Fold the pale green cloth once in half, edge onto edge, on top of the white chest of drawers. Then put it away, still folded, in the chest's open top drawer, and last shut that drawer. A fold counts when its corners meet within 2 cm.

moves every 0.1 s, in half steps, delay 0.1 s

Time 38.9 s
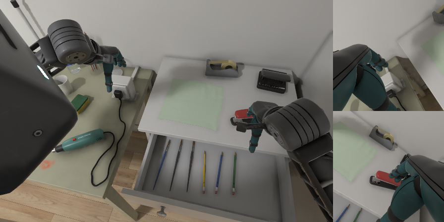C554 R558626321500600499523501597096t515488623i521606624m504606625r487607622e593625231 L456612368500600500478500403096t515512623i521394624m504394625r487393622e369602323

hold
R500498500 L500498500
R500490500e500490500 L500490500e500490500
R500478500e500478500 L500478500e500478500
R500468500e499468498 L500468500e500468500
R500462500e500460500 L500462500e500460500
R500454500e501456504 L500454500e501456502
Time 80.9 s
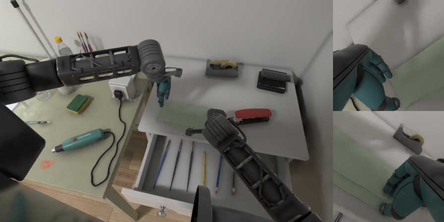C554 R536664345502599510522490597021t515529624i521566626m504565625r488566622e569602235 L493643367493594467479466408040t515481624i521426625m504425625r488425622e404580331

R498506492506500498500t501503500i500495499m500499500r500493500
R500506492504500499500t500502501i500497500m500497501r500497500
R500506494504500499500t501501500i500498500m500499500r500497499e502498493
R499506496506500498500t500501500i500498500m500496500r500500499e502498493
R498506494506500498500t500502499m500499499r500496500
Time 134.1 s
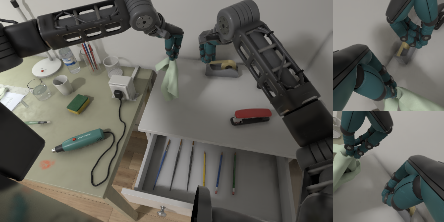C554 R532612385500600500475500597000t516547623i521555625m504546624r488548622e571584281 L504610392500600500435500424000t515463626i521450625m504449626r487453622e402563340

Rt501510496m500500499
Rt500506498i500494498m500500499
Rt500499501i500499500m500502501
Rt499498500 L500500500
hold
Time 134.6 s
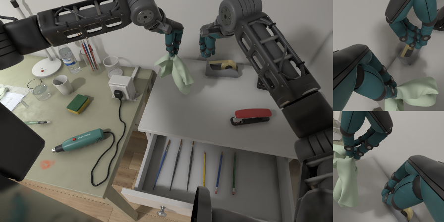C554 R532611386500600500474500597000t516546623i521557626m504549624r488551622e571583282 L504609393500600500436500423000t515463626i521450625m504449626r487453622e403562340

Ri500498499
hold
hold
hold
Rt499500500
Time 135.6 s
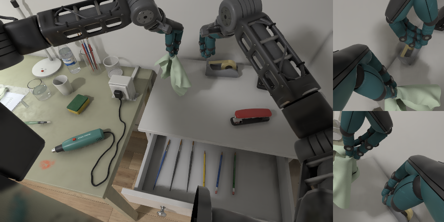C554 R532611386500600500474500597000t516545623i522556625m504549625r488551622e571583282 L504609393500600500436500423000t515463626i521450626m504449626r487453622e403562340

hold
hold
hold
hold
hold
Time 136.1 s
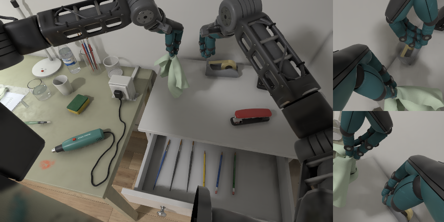C554 R532611386500600500474500597000t516545623i522556625m504549625r488551622e571583282 L504609393500600500436500423000t515463626i521450626m504449626r487453622e403562340

hold
hold
hold
hold
hold
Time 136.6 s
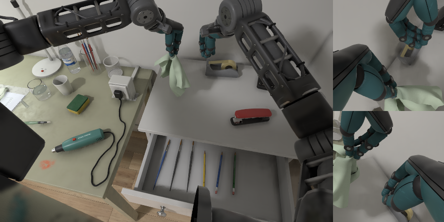C554 R532611386500600500474500597000t516545623i522556625m504549625r488551622e571583282 L504609393500600500436500423000t515463626i521450626m504449626r487453622e403562340

hold
hold
hold
hold
hold
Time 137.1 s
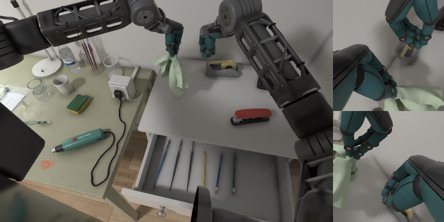C554 R532611386500600500474500597000t516545623i522556625m504549625r488551622e571583282 L504609393500600500436500423000t515463626i521450626m504449626r487453622e403562340

hold
hold
hold
hold
hold
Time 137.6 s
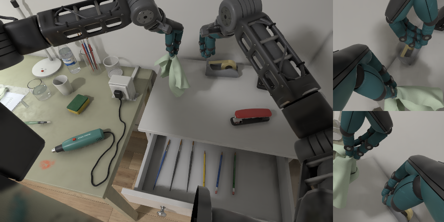C554 R532611386500600500474500597000t516545623i522556625m504549625r488551622e571583282 L504609393500600500436500423000t515463626i521450626m504449626r487453622e403562340

hold
hold
hold
hold
hold
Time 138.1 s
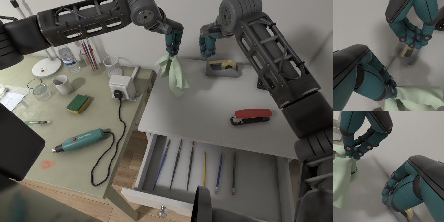C554 R532611386500600500474500597000t516545623i522556625m504549625r488551622e571583282 L504609393500600500436500423000t515463626i521450626m504449626r487453622e403562340

hold
hold
hold
hold
hold
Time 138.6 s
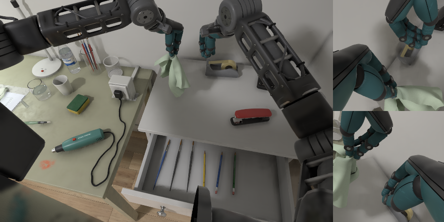C554 R532611386500600500474500597000t516545623i522556625m504549625r488551622e571583282 L504609393500600500436500423000t515463626i521450626m504449626r487453622e403562340

hold
hold
hold
hold
hold
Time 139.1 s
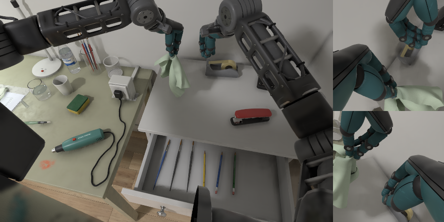C554 R532611386500600500474500597000t516545623i522556625m504549625r488551622e571583282 L504609393500600500436500423000t515463626i521450626m504449626r487453622e403562340

hold
hold
R502504487505500509500 L500480500
R505508474509502518500t499497501i499499500m500503501r500502500 L500460500
R509512468511504522500t499492501i499502500m500508500r500506500 L500454500
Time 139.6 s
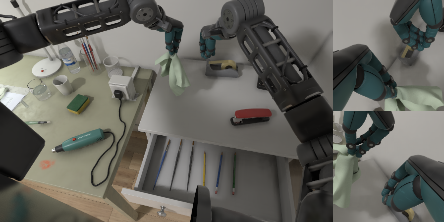C554 R532612383493600503475495597000t516545623i521556625m504549625r488551622e573585277 L504605393500600500436500423000t515463626i521450626m504449626r487453622e403561341

R507510469511504522500t498488502i500503501m500510501r500508500 L500458500
R506510469511504522500t499487501i500506500m500511500r500508500 L500460500
R507512469513504521500t500493500r500507500 L500466500
R507512469511504522500t501493500i500506500m500507500r500507500 L498470501
R505512467511502522500i500505500m500505500r500506500 L500472500
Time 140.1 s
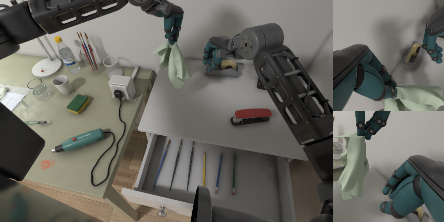C554 R533615375474595514481480596017t515531624i521563625m504563625r488563622e577591261 L504595393500600500436500423000t515463626i521450626m504449626r487453622e403557342

R506512469511502522500t500494500i500506500m500506500r500506500 L500476500
R507514469511504522500t500495500i500505500m500505500r500505500 L502484499
R506514469511504522500t500495500i500505500m500505500r500505500 L500490500
R505512467511502522500t500494500i500505500m500505500r500505500 L500492500
R505512467511502522500i500504500m500505500r500505500
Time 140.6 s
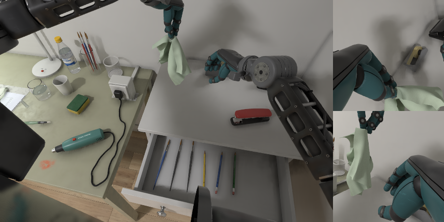C554 R534617368457587524488469594032t515524624i521570625m504570625r488571622e579593249 L504591393500600500436500423000t515463626i521450626m504449626r487453622e403555342

R506514469511504522500t500494500i500505500m500505500r500505500
R506514469511504522500i500504500m500504500r500504500
R506512471510502520500
R503506482506502513500
hold
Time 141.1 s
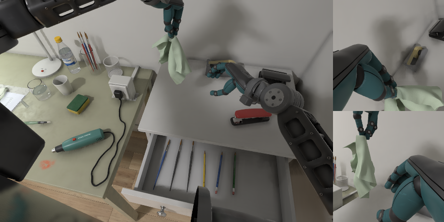C554 R535620360442575533498458591044t515517624i521576625m504577625r487577622e579594234 L504591393500600500436500423000t515463626i521450626m504449626r487453622e403555343

hold
hold
R500502500
hold
R500500500
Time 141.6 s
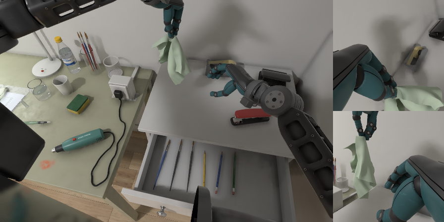C554 R535620360442574533498458591044t515517624i521576625m504577625r487577622e579594234 L504590393500600500436500423000t515463626i521450626m504449626r487453622e403555343

hold
hold
hold
hold
hold
hold
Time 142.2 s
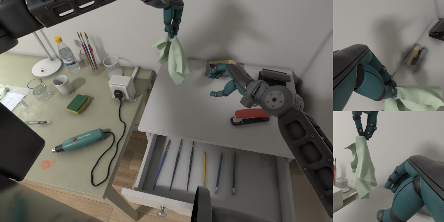C554 R535620360442574533498458591044t515517624i521576625m504577625r487577622e579594234 L504590393500600500436500423000t515463626i521450626m504449626r487453622e403555343

hold
hold
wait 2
R494494514500508508500 L498500501500486500500e501492502
R490486528499514517500 L494500502500472500500
R487484533495518520500 L492498502500468500500
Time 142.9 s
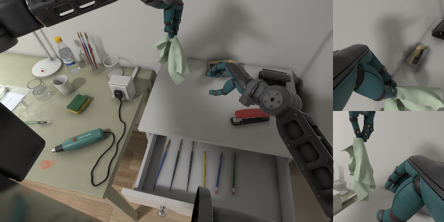C554 R533618363439571536505459591045t515517624i521576625m504577625r487577622e577596236 L503590393500600500444500417000t515463626i521450626m504449626r487453622e403554343

R489484533495518518500 L494500502500470500500
R488488531495518518500 L496500501500470500500
R490488528495518520500 L496500501500468500500
R491488526497518520500 L496500501501468502500
R491490526497518518500 L494500502501468502500
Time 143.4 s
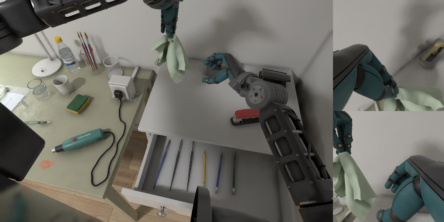C554 R530615371434562543526465590045t515517624i521577625m504577625r487577622e569602239 L502590393500600500468500405000t515463626i521450626m504449626r487453622e406554343

R490490524495518518500 L496500499500470500500
R492490521495520520500 L496500499500470500500
R493492519495520520500 L496500501500468500500
R492494517497518520500 L498500501500468500500e525492499
R494494514497518518500 L496500501501470502500
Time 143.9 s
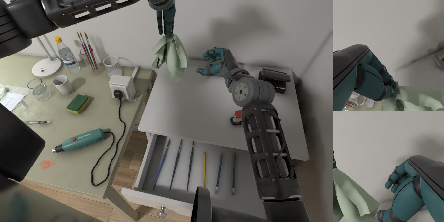C554 R528612377432551553547475585045t515517624i521577625m504577625r487577622e554610242 L501590393500600500497500400000t515463626i521450626m504449626r487453622e411554342

R493496512495518518500 L498500501501470502500
R493496512495518520500e450514506 L498500501500468500500
R495496512497518520500t500501500i500499500m500499500r500499500e464508504 L500498500500468500500
R496496507497518518500e465506502 L500498500500470500500
R495498506495518518500e463506501 L498500501500470500500
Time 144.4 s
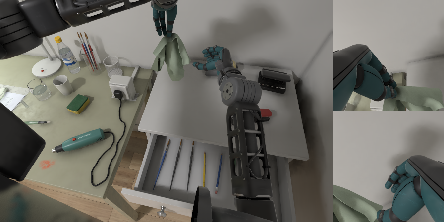C554 R526610381434540563565489575043t515518624i521576625m504576625r487576622e538614244 L500590394500600500529500404000t515463626i521450626m504449626r487453622e420553341

R497500503495518520500e462506499 L498500501500470500500
R498500501497516518500e466504498 L500500500501472502500
R498500501497510511500 L500500500501482502500
hold
hold
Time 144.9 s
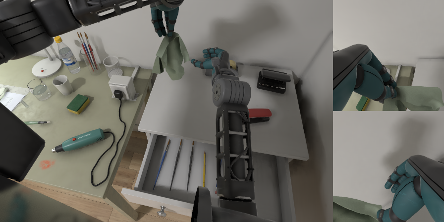C554 R526610382437534569574500567043t515518624i521576625m504576625r488576622e531615244 L500590394500600500547500412000t515463626i521450626m504449626r487453622e426552340

hold
hold
hold
hold
hold
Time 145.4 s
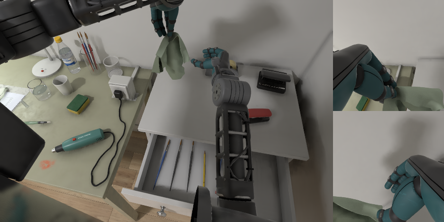C554 R526610382437534569574500567043t515518624i521576625m504576625r488576622e530615244 L500590394499600500547500412000t515463626i521450626m504449626r487453622e426552340

hold
hold
hold
hold
hold
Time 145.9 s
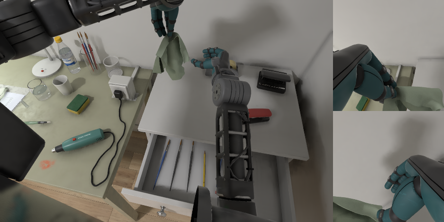C554 R526610382437534569574500567043t515518624i521576625m504576625r488576622e530615244 L500590394499600500547500412000t515463626i521450626m504449626r487453622e426552340

hold
hold
hold
hold
hold
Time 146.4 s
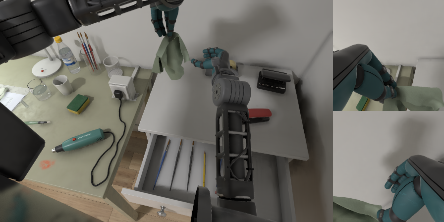C554 R526610382437534569574500567043t515518624i521576625m504576625r488576622e530615244 L500590394499600500547500412000t515463626i521450626m504449626r487453622e426552340

hold
hold
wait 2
R497502503e504500501
R480508518e508498512
R462516534e506496527
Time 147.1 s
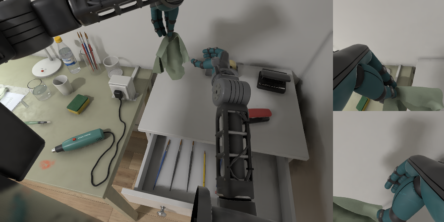C554 R526610382437534569574500567043t515518624i521576625m504576625r488576622e531615244 L500590394499600500547500412000t515463626i521450626m504449626r487453622e426552340

R456520540e501496531
R459518537e497496532
R465516531e498496528
R472512527e501494525
R481510522e504494522
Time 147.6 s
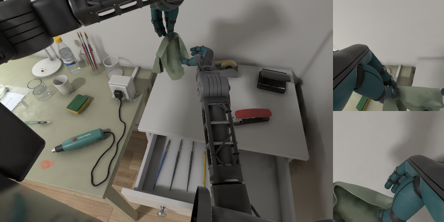C554 R515615392437534569574500567043t515518624i521576625m504576625r488576622e531614253 L500590394499600500547500412000t515463626i521450626m504449626r487453622e426552340

R489506518r500496500e507496517
R497502511t500505500i500497500m500499500r500494500e512496511
R504502507t501510499i500494499m500497500e515496508
R506500507t501514498i500492499m500496500e518496505
R506500505t501513497i500492498m500495499r500497500e518496505
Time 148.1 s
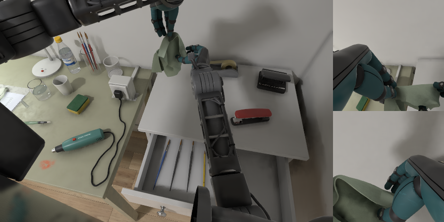C554 R513616396437534570574500567033t515525624i521571625m504574625r488571622e534613257 L500590394500600500547500412000t515463626i521450626m504449626r487453622e426552340

R505500503t500509498i500494499m500495499r500496500e518496503
R504500501t500506499i500495500m500495500r500496500e515498502
Rm500496500r500497500e509498502
Rt500503500i500496500m500497500r500497500
Rt500504499i500496499m500496499r500496500
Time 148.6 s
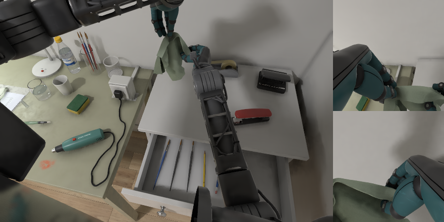C554 R514616396437534570574500567014t516537621i521563624m504567625r488566622e537612257 L500590394500600500547500412000t515463626i521450626m504449626r487453622e426552340

Ri500496499r500496500
Rt500504500m500497500r500496500
Ri500498500m500498500
Rt500502500i500498500m500498500r500498500
Rt500503499i500497500m500497500r500498500
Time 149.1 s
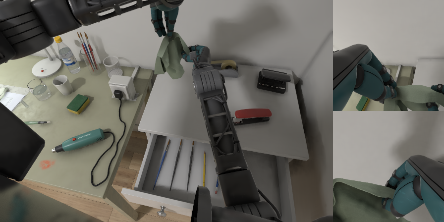C554 R514616396437534570574500567003t516542621i521558623m504562624r488560622e537612257 L500590394499600500547500412000t515463626i521450626m504449626r487453622e426552340

Ri500497500m500497500r500497500
Rt500503499
Ri500497499m500498500r500498500
Rt501504499m500498500r500498500
Ri499496499
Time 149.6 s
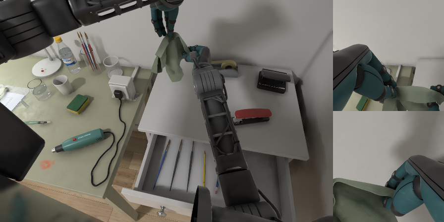C554 R514616396437534570574500567000t515543621i521556624m504559624r488557622e537612257 L500590394499600500547500412000t515463626i521450626m504449626r487453622e426552340

hold
Rm500499500r500499500
Rt501504499i500496499
Rm500499500r500499500
Rt501505499i500495499m500499500r500499500
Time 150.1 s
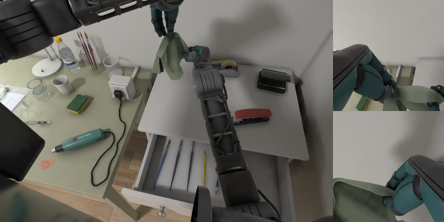C554 R514616396437534570574500567000t515543621i521556624m504557624r488555622e537612257 L500590394500600500547500412000t515463626i521450626m504449626r487453622e426552340

Rm500498500r500499500
Rr500499500
Rt501506498i500494498r500498500
Rm500498500
hold
